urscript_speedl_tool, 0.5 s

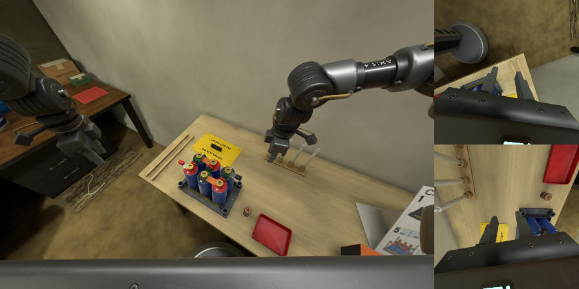R 207 451 331, -1 100 0, -27 0 -96, 37. L -374 376 273, 0 100 0, -39 0 92, 37. Base. Camera 673, 0 76 65, 100 0 0

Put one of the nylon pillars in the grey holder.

speedl(in_tool([0.224, -0.129, -0.007, -0.01, 0.00, 0.59]), a=5) # right
rq_move(168) # right
speedl(in_tool([0.000, 0.000, 0.000, 0.00, 0.00, 0.00]), a=5) # left
rq_move(168) # left
set_base([0.000, 0.000, 0.000])
